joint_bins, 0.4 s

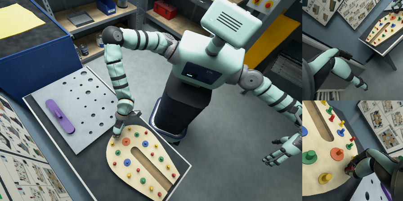R joints -59 146 42 109 50 -39 113, 539 -295 48, 2 -4 -100, 100 -4 2, 5, tips 13 28 104, 18 46 105, 4 45 105. L joints 50 80 8 119 131 -118 61, 459 306 322, 0 0 -100, -91 42 0, 81, tips 13 10 103, 18 -89 104, 3 -90 105. Torso joints 154. Base. Camera 743 -134 794, -54 -8 -84, -34 93 13

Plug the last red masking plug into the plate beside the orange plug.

126 129 129 127 126 128 130 0 128 129 128 128 128 128 128 128 128 128 128 128 128 128 128 128 255 128 128 128 128 128 128 128 128 128 128 128 128 128
